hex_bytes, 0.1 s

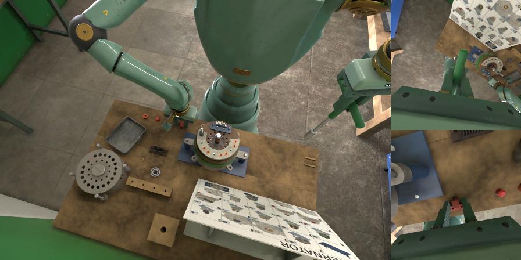R -51 790 383, 0 100 0, -96 0 27, 28. L 317 402 238, 0 100 0, -100 0 -7, 14. Base. Camera 1574, 0 91 41, 100 0 0

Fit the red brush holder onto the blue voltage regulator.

800800800800800800BF1800800800800800800FFF800800800
